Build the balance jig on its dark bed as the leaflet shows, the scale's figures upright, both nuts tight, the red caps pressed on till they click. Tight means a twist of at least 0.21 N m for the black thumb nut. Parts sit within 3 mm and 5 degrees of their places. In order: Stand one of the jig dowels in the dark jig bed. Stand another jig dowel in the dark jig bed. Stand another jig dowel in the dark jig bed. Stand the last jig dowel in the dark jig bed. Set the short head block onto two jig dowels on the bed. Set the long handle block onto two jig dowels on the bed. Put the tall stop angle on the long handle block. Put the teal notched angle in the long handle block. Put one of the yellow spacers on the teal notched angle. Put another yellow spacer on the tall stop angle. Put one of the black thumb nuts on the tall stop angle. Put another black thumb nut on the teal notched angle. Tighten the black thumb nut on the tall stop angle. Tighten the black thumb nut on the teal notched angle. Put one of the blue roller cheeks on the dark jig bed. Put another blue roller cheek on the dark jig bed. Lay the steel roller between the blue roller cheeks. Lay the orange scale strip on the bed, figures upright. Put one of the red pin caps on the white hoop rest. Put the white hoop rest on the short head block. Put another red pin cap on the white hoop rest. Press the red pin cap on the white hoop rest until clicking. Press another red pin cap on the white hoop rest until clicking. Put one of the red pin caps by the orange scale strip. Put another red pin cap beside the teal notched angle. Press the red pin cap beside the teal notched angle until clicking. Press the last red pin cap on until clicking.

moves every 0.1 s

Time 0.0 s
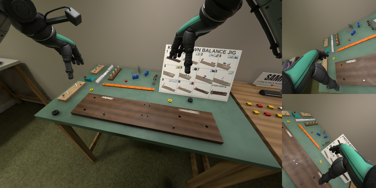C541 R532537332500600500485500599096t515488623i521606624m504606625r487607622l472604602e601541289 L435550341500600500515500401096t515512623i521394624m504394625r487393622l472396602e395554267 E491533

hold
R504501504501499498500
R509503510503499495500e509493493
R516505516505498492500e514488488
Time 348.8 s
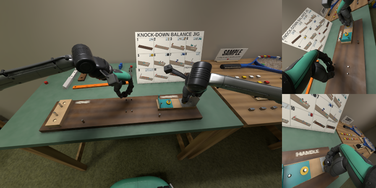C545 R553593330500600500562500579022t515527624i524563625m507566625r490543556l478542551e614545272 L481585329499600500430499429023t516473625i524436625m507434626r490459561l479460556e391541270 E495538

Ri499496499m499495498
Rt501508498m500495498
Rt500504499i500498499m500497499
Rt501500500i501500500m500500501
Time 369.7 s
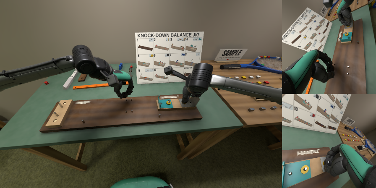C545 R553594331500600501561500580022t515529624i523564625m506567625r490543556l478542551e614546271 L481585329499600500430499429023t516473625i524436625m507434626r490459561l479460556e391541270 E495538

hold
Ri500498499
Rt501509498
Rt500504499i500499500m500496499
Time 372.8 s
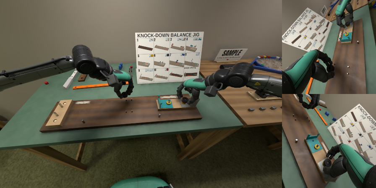C545 R553594330500600501440499580033t515522624i524571625m506571626r490540566l479539560e625539249 L481585329499600500430499429023t516473625i524436625m507434626r490459561l479460556e391541270 E495538

Rt500505500i500495500m500495500
Rt501503499i500499499m500499499
Rt501508498i499498499m500497498r500500498l500500498
Rt501509498i499498499r500500497l500500497
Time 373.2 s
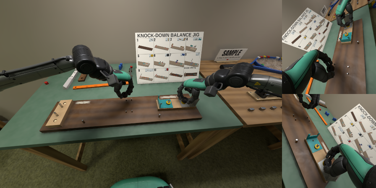C545 R553594330500600501440499580025t515526624i524566625m506566625r490540566l479539559e625539249 L481585329499600500430499429023t516473625i524436625m507434626r490459561l479460556e391541270 E495538

R499500500500505500500t501507499i500499500
R499499500500514500500t501507499i500498500m500495499r500500497l501500497
R500499500500523500500t501509498i500497499m500494498r500500497
R500500500500529500500t501511497i500496499m500493498l501501498
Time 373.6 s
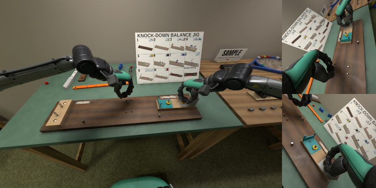C545 R553594330500600501456499590023t515527624i523565625m507566625r490540562l479539556e625539250 L481585329499600500430499429023t516473625i524436625m507434626r490459561l479460556e391541270 E495538

R500500500500532500500t502512497i500496499m499492497r500500497l500500498
R500499500500533500500l500500498
R500499500500534500500t502513497i499495499m499491497r500501497l500500498e492505523
R500499500500534500500t501514496l500501498e490504527
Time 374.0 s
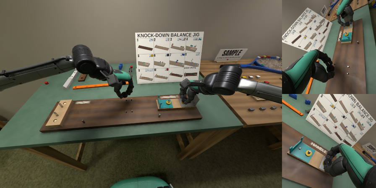C545 R553593330500600501502499600022t515528624i524564625m506566625r490540559l479539553e623541256 L481585329499600500430499429023t516473625i524436625m507434626r490459561l479460556e391541270 E495538

R500499500500533499500t501515496i499494499m500490497r500501498
R500499500499533499500t501514496m500491497l500501499
R500500500499531500500t501513497r499501499l500501499
R500500500499527500500t501511498i499496499m500493498
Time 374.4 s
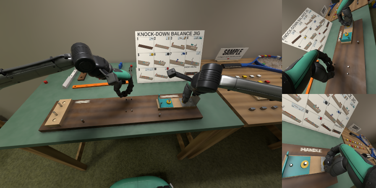C546 R553593330500600501548499588021t515528624i524563625m506566625r490541557l479541552e617543267 L481584329499600500430499429023t516473625i524436625m507434626r490459561l479460556e391541270 E495538

R500499499500519500500t501510498i499497499m500494498l500501499
R500499499500509499500t501507498i500498499m500495498r500501499
R500500499t501504499i500499500m500496499r500501500l500500501
R500500499499500500500t501503499m500497499r500501501
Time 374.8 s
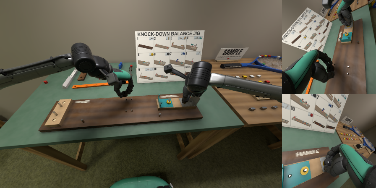C546 R553593330500600501562499578023t514527624i524564625m507566626r490542556l478542551e614544272 L481584329499600500430499429023t516473625i524436625m507434626r490459561l479460556e391541270 E495538

Ri500499500m499495499r500500502l501499503
Rr500499502
hold
Rt500502500i500499500m500498499
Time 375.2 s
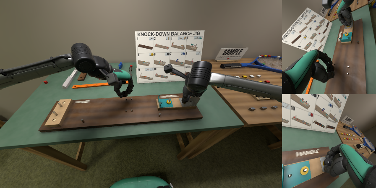C546 R553593330500600500562500579024t515527624i524565625m507567626r490542559l478541553e614544272 L481584329499600500430499429023t516473625i524436625m507434626r490459561l479460556e391541270 E495538

Rt500501500i500501500m501500500r500501499l499500499
Rt500499500m501501500
Rt500498500i500502500m500502500
Rt500497500i500502500m500502500
Rt500497500i500503500m500503500
Rt500496500i500505500m500504500r500500502l501500502
Rm500503499r500500503l501499504
Rr500498506
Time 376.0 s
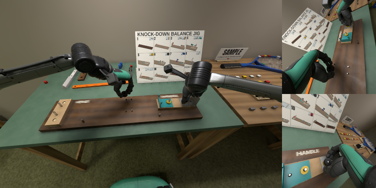C546 R553593330500600500562500579034t514522624i524571625m507572626r490542560l478540554e614544272 L481584329500600500430499429023t516473625i524436625m507434626r490459561l479460556e391541270 E495538

Rl500500503
R500499500500494500500l500500502
R500499500500483500500t501500500r500500502
R500500500500472500500r500500502l500500502
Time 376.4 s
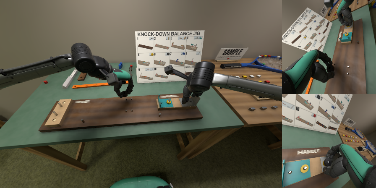C546 R553593330500600500553500585035t514521624i524571625m507573625r490540564l478540558e616543269 L481584329500600500430499429023t516473625i524436625m507434626r490459561l479460556e391541270 E495538

R500500499500465500500
R500499499500461500500
R500499499501459500500l501499501
R500500499501459501500
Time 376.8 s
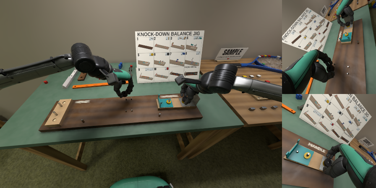C546 R553593330501600500501500600035t515521624i524571625m507573625r490540566l478540559e623540256 L481584329500600500430499429023t516473625i524436625m507434626r490459561l479460556e391541270 E495538

R500500500500459501500
R500499500500462501500
R500499500500467501500
R500499500501476501500
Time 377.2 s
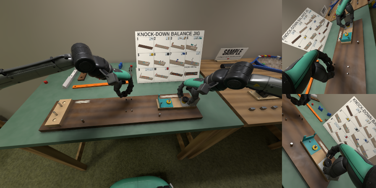C546 R553593329501600500449500586035t515521624i524571625m507573625r490540566l479539560e625539249 L481584329500600500430499429023t516473625i524436625m507434626r490459561l479460556e391541270 E495538

hold
R500499500500497500500
R500500500
Rt500503500i500499500m500499500
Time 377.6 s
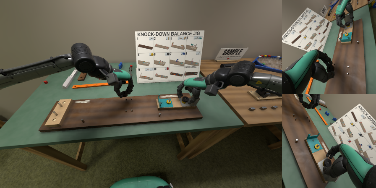C546 R553593330500600501440500580035t515521624i524571625m507573625r490540566l479539560e625539249 L481584329500600500430499429023t516473625i524436625m507434626r490459561l479460556e391541270 E495538

Rt500507499i499496499m500497499r500500498l500501498
Rt500505500i500495500m500495500r500499500l500501500
Rt500501500i500495500r500500501l500500501
Rt500498500m500496500r500500501l500499501
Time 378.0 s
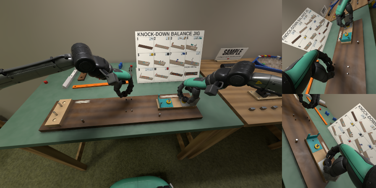C546 R553593330500600501440500580027t515525624i524567625m507568625r490540566l479540559e625539249 L481584329499600500430499429023t516473625i524436625m507434626r490459561l479460556e391541270 E495538

Rt500502500i499500500m499500500
Rt501510498i499497499m499497499r500500498l500500498
Rt501518496i499494498m499494498r500500497l501500497
Rt502520494i499492498m500492497r500500497
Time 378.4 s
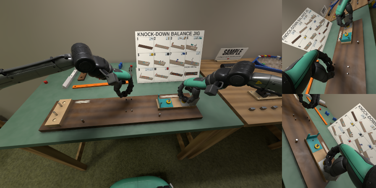C546 R553593330500600500440500580022t515528624i523565625m506567625r490540565l479539558e625539249 L481584329499600500430499429023t516473625i524436625m507434626r490459561l479460556e391541270 E495538

Rm500491497r500500497l501501497
R500499500500505500500i499492498m500490497r500500497
R500499500500514500500r500500497l500500498
R500499500500523500500r500500497l500500498
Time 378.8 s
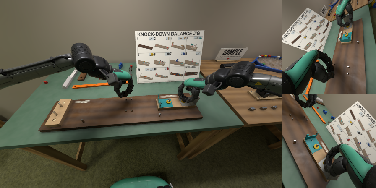C546 R553593330500600500448500585021t515529624i523564625m506567625r490540561l479540555e625539249 L481584329499600500430499429023t516473625i524436625m507434626r490459561l479460556e391541270 E495538

R499500500500529500500t501515496m500491497l500500498
R500500500500532500500t501514496i499493498r500501497l500501498
R500499500500533500500i499494498m500492497l500501498
R500500500500533500500t501513497l500501498e492503522
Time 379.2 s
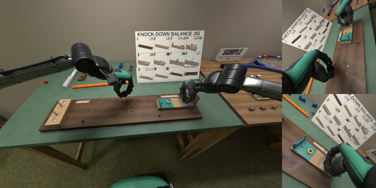C546 R553593330500600500484500599021t515529624i523564625m506567625r490540558l479540553e624540253 L481584329499600500430499429023t516473625i524436625m507434626r490459561l479460556e391541270 E495538

R500500500500533500500t501512497i500495499m500493498r500501498
R500499500500534500500t501511497l500501499
R500500500500534500500i500496499r499501499
R500500500500531500500t502510498m499494498r499502499
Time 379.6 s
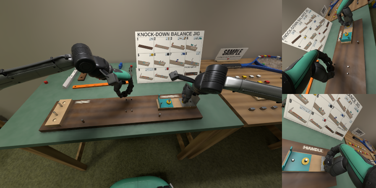C546 R553593330500600501538499593022t515529624i524564625m507567625r490541556l478542551e619543264 L481584329499600500430499429023t516473625i524436625m507434626r490459561l479460556e391541270 E495538

R500500500499527500500t502509498i499497499
R500500500499519500500
Rt501508498m500495498
R500500499500502499500
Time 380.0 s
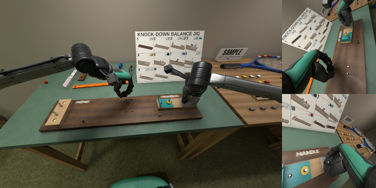C546 R553593330500600501562500579022t515528624i524564625m506567625r490543556l478542551e614545272 L481584329499600500430499429023t516473625i524436625m507434626r490459561l479460556e391541270 E495538

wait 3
Rt501505499i500498500m500497499
Rt500499500i500499500m500499500
Ri500501500m500501500
Rt500498500i500502500m500502500
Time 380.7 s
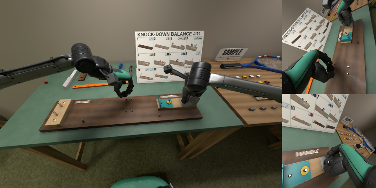C546 R553593330500600501562499578025t515527624i524566625m506568625r490543556l478542551e614545272 L481584329500600500430499429023t516473625i524436625m507434626r490459561l479460556e391541270 E495538

Rt500498500i500503500m500502500
Rt500497500i500503500m500503500
Rt500496500i500504500m500503500r500500501l500500501
R500499500i500504500r500498504l501498503
Rr500499503l501498505
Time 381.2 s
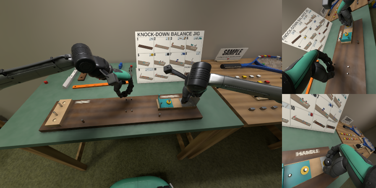C546 R553593330500600501562499578033t515523624i524571625m506572625r490542558l478541553e614545272 L481584329499600500430499429023t516473625i524436625m507434626r490459561l479460556e391541270 E495538

Rr500498506l500499503
R500500500500494500500t500499500i500501500r500499505l500499502
R500500500500483500500r500500504l500500502
R500500500500472500500r500500502
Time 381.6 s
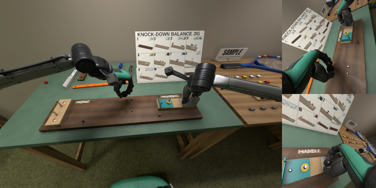C546 R553593330501600500549499587035t515522624i524572625m506572625r490541564l478539556e616544269 L481584329500600500430499429023t516473625i524436625m507434626r490459561l479460556e391541270 E495538

R500499499500464500500r500500502
R500499499500460500500l500500502
R500499499500459501500r500500502
R500499500500459501500
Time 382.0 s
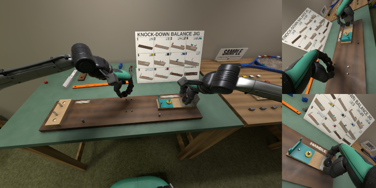C546 R553593330501600500501500600035t515522624i524572625m506572625r490540565l478540558e623541256 L481584329500600500430499429023t516473625i524436625m507434626r490459561l479460556e391541270 E495538

R500499500500460501500l501500501
R500500500501462501500
R500500500501467501500
R500499500500476501500
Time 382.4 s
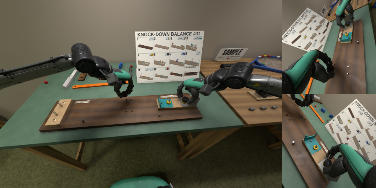C546 R552593330501600500449500586035t515522624i524572625m506572625r490540566l479540559e625539249 L481584329500600500430499429023t516473625i524436625m507434626r490459561l479460556e391541270 E495538

hold
R500499500500497500500
hold
Rt500502500i500499500m500499500
Rt500507499i499497500m500497499r500500498l500500499
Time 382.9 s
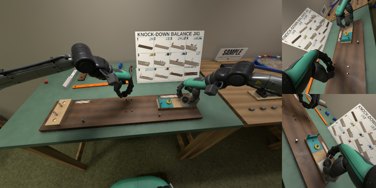C546 R553593330500600500440500580035t515522624i524572625m506572625r490540566l479540559e625539249 L481584329500600500430499429023t516473625i524436625m507434626r490459561l479460556e391541270 E495538

Rt500504500i500495500m500495500r500499500l500499501
Rt500501500m500495500
R500500500t500498500i500496500m500496500r500500501
Rt500503500i500499500m500500499
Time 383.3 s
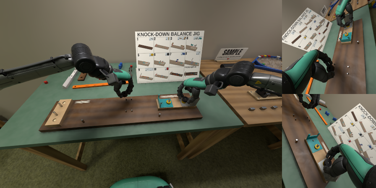C546 R553593330500600500440500580027t515524624i524567625m506566625r490540566l479539560e625539249 L481584329499600500430499429023t516473625i524436625m507434626r490459561l479460556e391541270 E495538

Rt501511498i499496499m500497499r500501498l500501498
Rt502519496i499493498m500494498r500500497l501500497
R500500500500505500500l501500497
R500500500500514500500i499494498m499491497r500500497l501500497
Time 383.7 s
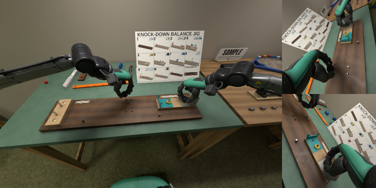C546 R553593330500600500442500582022t515529624i523564625m507567625r490540564l479539557e625539249 L481584329499600500430499429023t516473625i524436625m507434626r490459561l479460556e391541270 E495538

R500499500500523500500t501515496i499493499r500500497
R500500500500529500500l500500497
R500500500501532500500t501514496i500494499r500500497l500500498
R500500500500533500500e495502517
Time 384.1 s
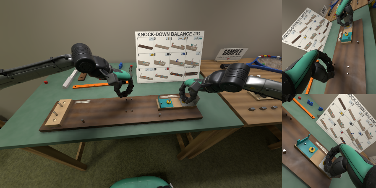C546 R553593330500600500472500596021t515529624i523564625m506566625r490540561l479539555e625540251 L481584329500600500430499429023t516473625i524436625m507434626r490459561l479460556e391541270 E495538

R500500500500533500500t501512497i500496498m500493498r500501497l500501498
R500500500500533500500t501510498i499497499m500494499
R500500500500534500500t501508498m500495499r500501498l500501498
R500500500500534500500m500493498r500501498
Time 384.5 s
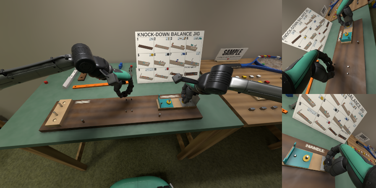C546 R553593330500600501520499598022t515529624i524564625m506567625r490541558l479540552e621542261 L481584329499600500430499429023t516473625i524436625m507434626r490459561l479460556e391541270 E495538

R500500500500531500500t501507498i500497499m500494498l500501499
R500500499499527500500t501506498r500501499
R500500499499519500500i500498499r499502499
Rl500501500
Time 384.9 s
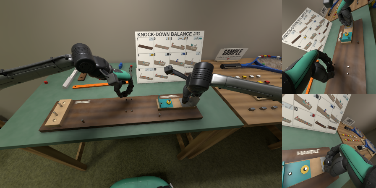C546 R553593330500600501559500581022t515528624i524564625m506567625r490542557l478541551e615544271 L481584329499600500430499429023t516473625i524436625m507434626r490459561l479460556e391541270 E495538

R500500499500502500500t501510498i499497499m500493497
Rt502513497i499495499m499492497
Rt502514497m499491497
Rt501507498i500497499m500495498
